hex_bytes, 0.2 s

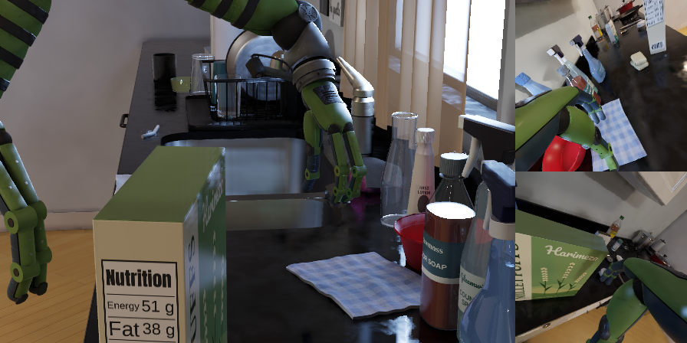R -220 240 612, 0 100 0, 78 0 -63, 118, tips 15 -28 141, 23 110 144, 6 110 144. L 98 363 1197, 0 100 0, -50 0 87, 69, tips 15 4 144, 23 -80 144, 6 -80 144. Camera 1408, 0 27 96, 100 0 0

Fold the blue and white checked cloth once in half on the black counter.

8008008008008008000008008008008008008008008008007A37E997F7F881385F7B78037EC804800800800800800800
